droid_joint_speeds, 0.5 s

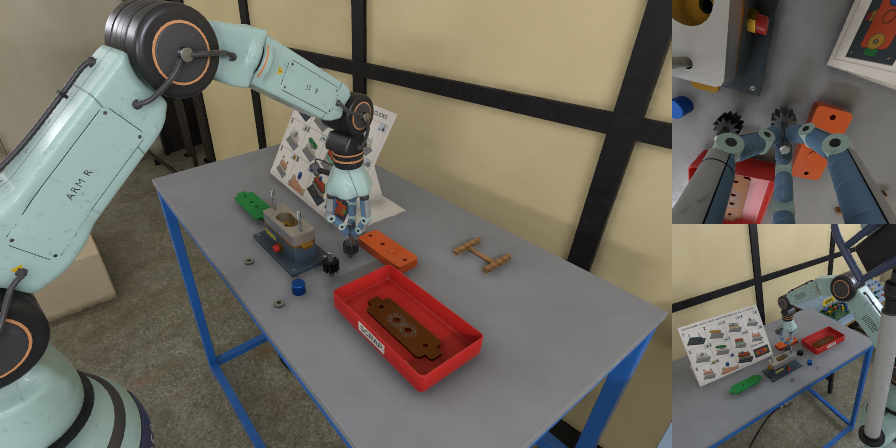R joints -18 38 80 -2 57 26, 556 178 76, 0 0 -100, 99 -12 0, 4, tips 0 -9 146, 9 5 147, -10 5 146. Torso joints 307. Base. Camera 201 -495 568, 36 76 -53, 89 -45 -4

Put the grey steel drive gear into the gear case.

[0.00, -0.02, -0.01, 0.00, 0.03, 0.00, 1.00, 0.000, -0.002, 0.001, 0.000, 0.000, 0.000, 0.000, 0.000, 0.000, 0.000, 0.000, 0.000, 0.000]
